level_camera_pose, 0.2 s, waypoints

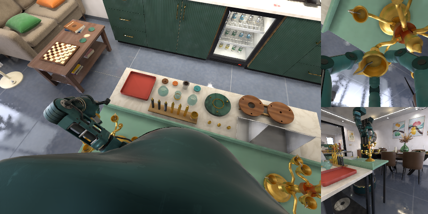R -319 626 267, -7 100 3, -21 1 -98, 40, tips 0 -28 152, 23 13 152, -25 15 152. Base. Camera 1719, 0 89 46, 100 0 0
R420657317493600503479501402040t500500500i500500500m500500500 B500500500

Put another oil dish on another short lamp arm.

R412660315496600502480501402025t500513496i485494494m517488493
